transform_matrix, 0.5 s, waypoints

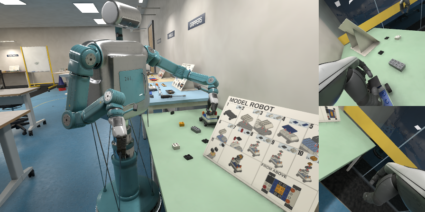R 345 -328 102, 0 0 -100, 71 -70 0, 15, tips 15 26 124, 15 68 125, 7 44 74. L 476 318 83, -18 -15 -97, -66 75 1, 20, tips 15 -20 107, 18 -65 109, 6 -45 63. Base. Camera 825 -777 458, -54 80 -27, 84 55 -4
right matrix: 0.700 0.715 0.002 0.345 0.715 -0.700 -0.003 -0.328 -0.001 0.003 -1.000 0.102; gripper: 0.015; thumb: 0.015 0.026 0.124; index: 0.015 0.068 0.125; middle: 0.007 0.044 0.074
left matrix: -0.727 -0.662 -0.180 0.476 -0.645 0.749 -0.149 0.318 0.234 0.007 -0.972 0.083; gripper: 0.020; thumb: 0.015 -0.020 0.107; index: 0.018 -0.065 0.109; middle: 0.006 -0.045 0.063
base: 0.000 0.000 0.000

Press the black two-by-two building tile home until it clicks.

right gripper: 0.014
left matrix: -0.728 -0.662 -0.180 0.458 -0.645 0.749 -0.150 0.340 0.234 0.007 -0.972 0.087; gripper: 0.027; thumb: 0.016 -0.017 0.106; index: 0.017 -0.077 0.108; middle: 0.007 -0.044 0.073
